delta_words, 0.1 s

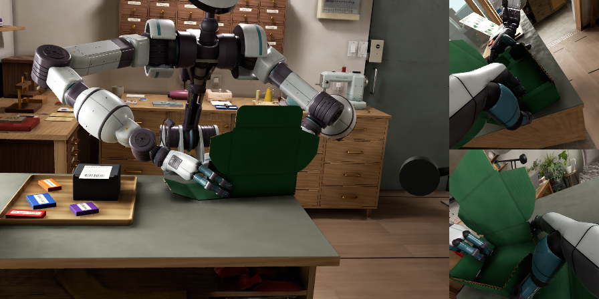R 8 466 1480, 83 47 29, 33 0 -94, 119, tips 21 -34 140, 30 148 141, 6 148 142. L 206 464 1538, 0 100 0, 96 0 29, 25, tips 21 -34 153, 30 -80 155, 6 -80 154. Base. Camera 1361, 1 24 97, 100 -6 0

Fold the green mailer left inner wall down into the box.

R right 2 down 1 tipaway 0t500503502i500496502m500500500 L right 0 close 2t500498499i500501499m500500500 B500500500
